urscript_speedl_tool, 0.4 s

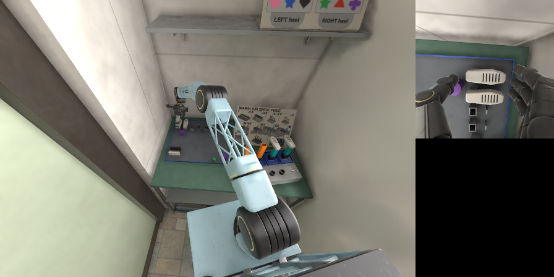R -245 870 917, -21 98 3, 6 -1 100, 115, tips 0 -70 176, 30 68 178, 0 68 178, -30 69 178. Base. Camera 953, 0 77 64, 100 0 0

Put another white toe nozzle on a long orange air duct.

speedl(in_tool([-0.009, 0.014, 0.053, -0.01, 0.00, 0.00]), a=5)
rq_move(62)
set_thumb([0.000, 0.000, 0.000])
set_index([0.000, 0.000, 0.000])
set_middle([0.000, 0.000, 0.000])
set_ring([0.000, 0.000, 0.000])
set_base([0.000, 0.000, 0.000])
